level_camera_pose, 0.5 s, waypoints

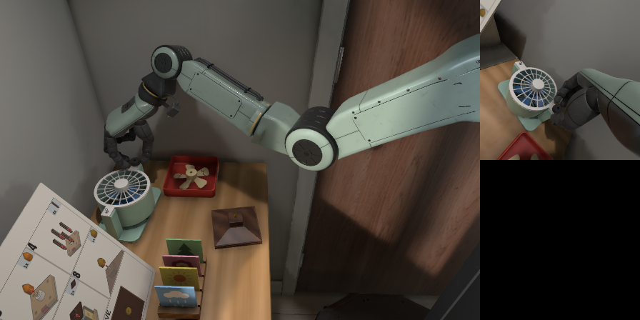R -261 562 661, 0 100 0, -98 0 -20, 27, tips 20 33 149, 30 79 150, 8 79 150, -13 49 80. Base. Camera 1426, 0 65 76, 100 0 0
R435640415500600500402500480027t500500500i500500500m500500500r500500500 B500500500

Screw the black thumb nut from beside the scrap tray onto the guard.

R435640415500600500402500480000t500506500i500489500m500491500
